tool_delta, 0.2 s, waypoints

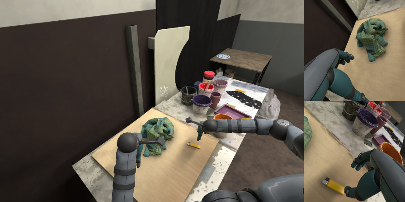R 264 691 606, -10 99 5, 37 -1 93, 49, tips 15 15 124, 23 79 125, 6 79 125, -10 40 66, -22 39 59. L -74 557 397, 0 100 0, 5 0 -100, 96, tips 15 12 123, 21 -106 124, 4 -106 125, -13 -107 122, -28 -104 102. Camera 803, -2 58 81, 100 3 0

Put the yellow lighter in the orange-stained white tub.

R512482516501503503501t500499500i500499500m500500500r500500500l500500500 L500500500500500500500
